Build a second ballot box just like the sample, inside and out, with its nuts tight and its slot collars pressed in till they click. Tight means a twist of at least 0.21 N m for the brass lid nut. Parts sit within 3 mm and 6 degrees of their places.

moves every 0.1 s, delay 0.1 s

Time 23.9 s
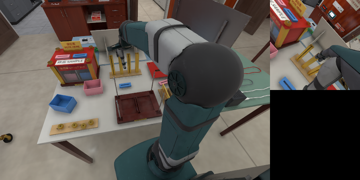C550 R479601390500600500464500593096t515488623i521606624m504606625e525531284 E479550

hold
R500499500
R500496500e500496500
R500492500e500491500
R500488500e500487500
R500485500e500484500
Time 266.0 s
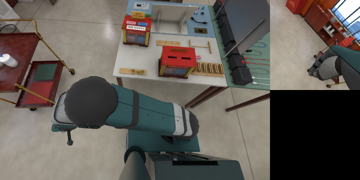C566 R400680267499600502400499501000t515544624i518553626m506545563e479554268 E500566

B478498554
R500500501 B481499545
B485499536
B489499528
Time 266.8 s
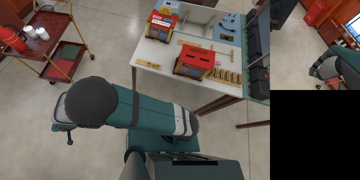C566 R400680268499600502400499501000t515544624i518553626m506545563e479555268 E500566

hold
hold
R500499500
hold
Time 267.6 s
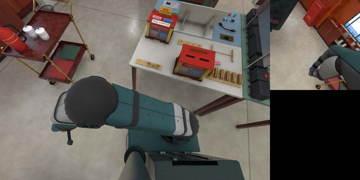C566 R400681269499600502400499502000t515544624i517553625m506545563e478555269 E500566

R503522523500505500500t501483501i499513500m500500505
R505529531500506500500t501474500i499522500m500499510
R507534537500507500500i498521500
R509536539500508500500
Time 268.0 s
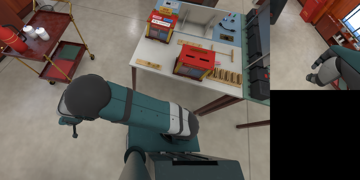C566 R402693281500600502401500511021t516522625i516572625m507544572e473563275 E500566

R510537539500508500500m500500502
R511537539500508501500
R513537539500508501500
R514537539500508500500
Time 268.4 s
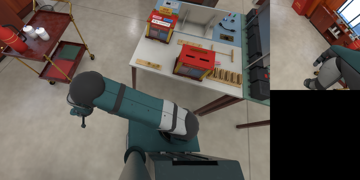C566 R406709297500600502403500523027t515518624i515576625m507543574e468575285 E500566

R515537539500508500500
R516538538501508500500
R517538537501508500500
R518537536500508500500
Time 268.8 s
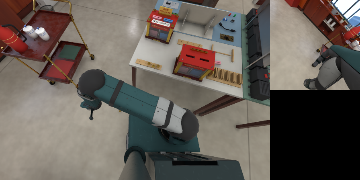C566 R413726313501600502406500535028t515517624i515576625m507543574e466589296 E500566

R520537536500508500500
R521537536501508500500
R521537535501508501500
R522537533500508501500
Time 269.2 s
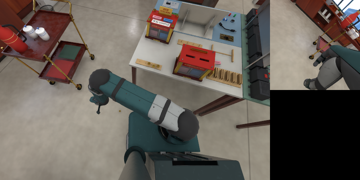C566 R421742328501600502411500546028t515517624i515576625m507543574e468605306 E500566

R524538532500508500500
R525538533500508500500
R526538532500508500500
R526537530501508500500
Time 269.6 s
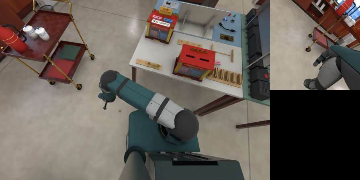C566 R431759342502600501418501557028t515517624i515576625m507543574e474621315 E500566

R526535528501508501500
R524532525501507500500
R519524518500505500500
R513514512500504500500
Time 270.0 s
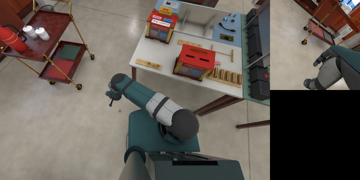C566 R441773352502600501424501565028t515517624i515576625m507543574e481635320 E500566

R507506506
R502502502
hold
hold
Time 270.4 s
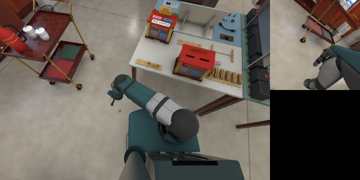C566 R442775353501600501425500566028t515517624i515576625m507543574e483637321 E500566

hold
R501501500
R500504500e500505500
R500508500e500508500
R500511500e500511500
R500514500e500514500
